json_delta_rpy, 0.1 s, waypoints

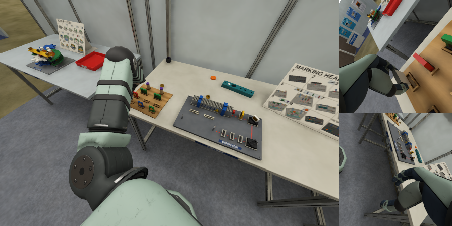R 322 -484 183, 0 0 -100, 57 82 0, 51, tips 12 8 104, 20 71 105, 5 71 105, -8 34 56. L 395 649 64, 0 0 -100, 21 -98 0, 19, tips 13 -17 104, 13 -60 106, 5 -37 53, -8 -34 48. Base. Head 40 52. Camera 111 48 653, 47 40 -78, 64 -76 0

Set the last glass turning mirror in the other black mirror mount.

{"right": {"position": {"x": -0.3, "y": 0.0, "z": 0.1}, "thumb": {"thumb_x": 0.0, "thumb_y": -0.8, "thumb_z": 0.1}, "index": {"index_x": 0.0, "index_y": 0.2, "index_z": 0.0}, "middle": {"middle_x": 0.0, "middle_y": 0.2, "middle_z": 0.0}, "ring": {"ring_x": 0.0, "ring_y": 0.0, "ring_z": 0.1}}, "left": {"position": {"x": 1.2, "y": -2.3, "z": 9.9}, "rotation": {"roll": -0.1, "pitch": 0.1, "yaw": 0.1}, "grip": 0.05, "thumb": {"thumb_x": 1.0, "thumb_y": -15.0, "thumb_z": -3.1}, "index": {"index_x": 1.9, "index_y": 13.9, "index_z": -3.7}, "middle": {"middle_x": 0.0, "middle_y": -0.7, "middle_z": -0.6}, "ring": {"ring_x": 0.0, "ring_y": -0.7, "ring_z": -0.6}}, "base": {"forward": -0.1, "left": 0.2, "turn_left": 0.0}, "head": {"pan": -0.3, "tilt": 0.0}}
